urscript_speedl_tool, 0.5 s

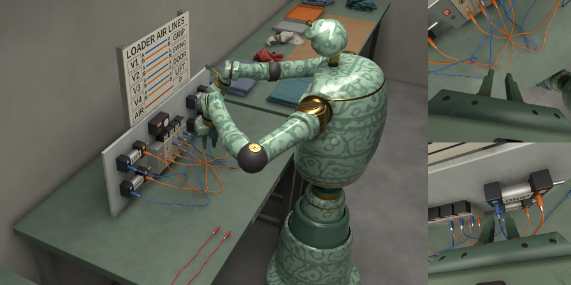R -29 996 1755, -52 82 25, 44 0 90, 22. L -8 1013 1450, -6 98 20, 95 -1 31, 26. Base. Camera 1234, 1 57 82, 100 -1 0

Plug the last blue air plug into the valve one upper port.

speedl(in_tool([-0.086, 0.194, -0.075, -0.01, -0.01, 0.01]), a=5) # right
rq_move(194) # right
speedl(in_tool([0.000, 0.000, 0.000, 0.00, 0.00, 0.00]), a=5) # left
rq_move(195) # left
set_base([0.000, 0.000, 0.000])
